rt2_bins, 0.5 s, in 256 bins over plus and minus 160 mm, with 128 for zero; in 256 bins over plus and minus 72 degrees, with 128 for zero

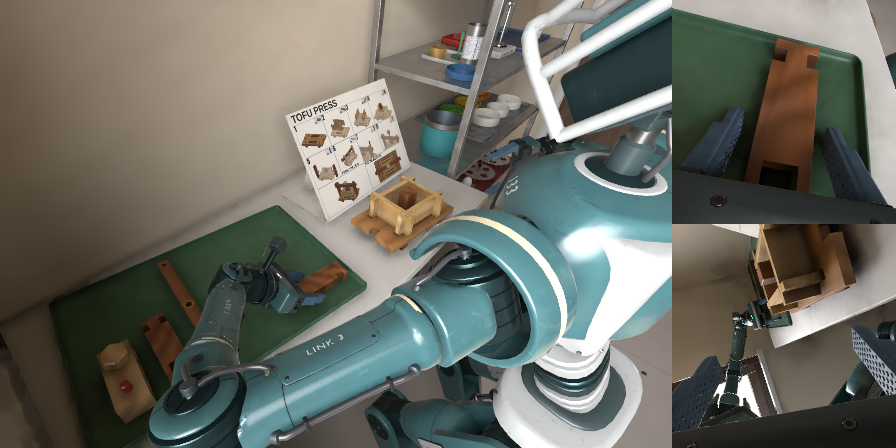R 317 -302 961, 27 91 -31, -6 -31 -95, 110. L 371 252 840, 3 -79 -62, -100 -4 0, 66. Base. Camera -54 525 1448, 59 -48 -64, -61 -79 3

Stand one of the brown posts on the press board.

0 128 128 128 128 128 128 0 128 128 128 128 128 128 216 128 128 128
